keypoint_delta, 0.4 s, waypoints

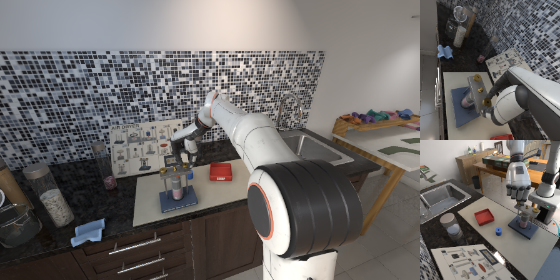R -103 421 604, 1 100 1, -89 0 46, 11, tips 23 43 176, 22 88 178, 10 64 89, -14 61 80, -31 60 72. Camera 618, 0 46 89, 100 0 0

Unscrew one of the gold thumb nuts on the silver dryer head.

R501500502490500512505500482t500517495i503482494m500500500r499500501l501500501
